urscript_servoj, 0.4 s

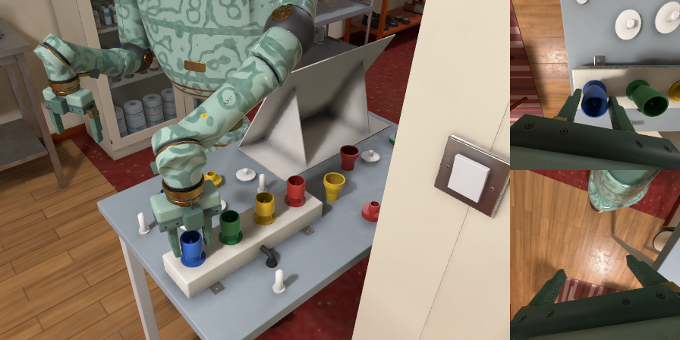R joints 2 -2 3 118 69 -160 67, 332 -249 84, 0 0 -100, 0 100 0, 110. L joints 77 15 -104 42 115 -78 97, 579 199 81, 0 0 -100, -72 69 0, 49. Torso joints 438. Base. Camera 1072 511 675, -75 -28 -60, -35 94 -1
servoj([0.0345, -0.0317, 0.0486, 2.0665, 1.2044, -2.7999, 1.1738]) # right
rq_move(0) # right
servoj([1.3414, 0.2695, -1.8192, 0.7401, 2.0059, -1.3654, 1.6871]) # left
rq_move(143) # left
set_torso([0.438])
set_base([0.000, 0.000, 0.0000])

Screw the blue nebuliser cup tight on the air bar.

servoj([0.0342, -0.0297, 0.0477, 2.0654, 1.2039, -2.7968, 1.1730]) # right
servoj([1.3684, 0.2587, -1.9015, 0.7332, 2.0727, -1.3281, 2.5418]) # left
set_base([0.000, 0.000, 0.0001])
